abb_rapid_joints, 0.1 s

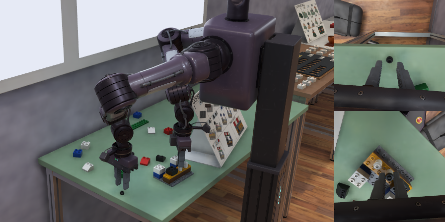R joints 80 -13 -119 108 -67 -18 -5, 195 72 66, 0 0 -100, -56 83 0, 15. L joints 78 64 -118 116 -56 -21 32, 329 272 42, 0 0 -100, 97 -26 0, 29. Torso joints 800. Base. Camera -377 1435 917, 39 -83 -40, -90 -44 4
T_ROB_R: MoveAbsJ [79.6,-12.7,-119.2,107.6,-66.9,-18.0,-4.7], vmax, fine, tool0;
T_ROB_R: g_MoveTo 15.0;
T_ROB_L: MoveAbsJ [77.9,63.8,-118.3,115.7,-55.8,-20.9,31.7], vmax, fine, tool0;
T_ROB_L: g_MoveTo 28.6;
Set_torso [799.7];
Set_base [0.0,0.0,0.0];

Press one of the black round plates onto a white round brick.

T_ROB_R: MoveAbsJ [79.6,-12.7,-119.2,107.6,-66.9,-17.9,-4.7], vmax, fine, tool0;
T_ROB_R: g_MoveTo 24.9;
T_ROB_L: MoveAbsJ [77.9,63.9,-118.3,115.7,-55.8,-20.9,31.7], vmax, fine, tool0;
Set_base [0.1,0.0,0.0];
